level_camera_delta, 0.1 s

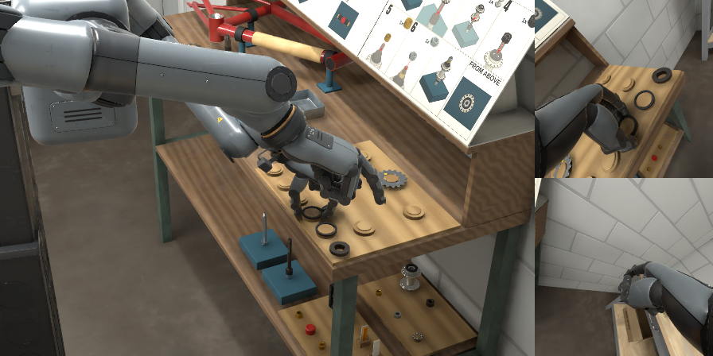R 98 731 1027, 9 100 -1, 99 -9 -12, 0, tips 35 77 95, 30 110 121, 6 40 65, -13 38 60. L 99 1068 1477, -1 100 0, -100 -1 4, 38, tips 16 -15 124, 26 -70 125, 6 -69 125, -13 -40 61. Base. Camera 1094, 0 56 83, 100 0 0

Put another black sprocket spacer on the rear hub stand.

R500500500t500500500i500499500m500500500r500500500 L501499500500500500485t500493500i500503499m500504499r500499499 B500500500
